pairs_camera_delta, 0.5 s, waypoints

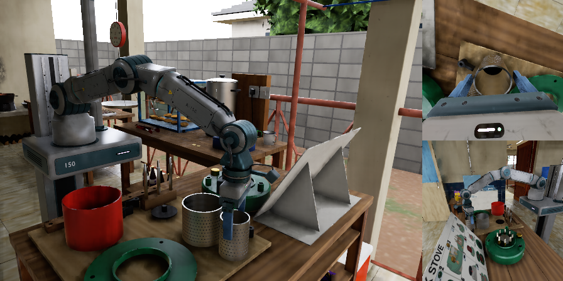R 58 207 733, -2 97 26, -37 23 -90, 92. Camera 1279, 2 -97 -26

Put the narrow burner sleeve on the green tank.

position x=+0 y=-2 z=-1 grip=-24
